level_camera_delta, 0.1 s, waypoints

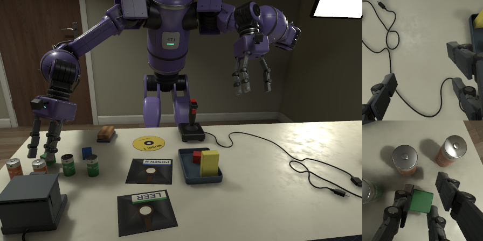R -394 397 658, -18 90 -39, -91 0 42, 28. L 253 217 812, 13 90 -42, -96 1 -28, 80. Camera 450, 1 39 92, 100 -3 0

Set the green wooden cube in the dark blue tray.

R541426501501491499492 L500500500500501501500
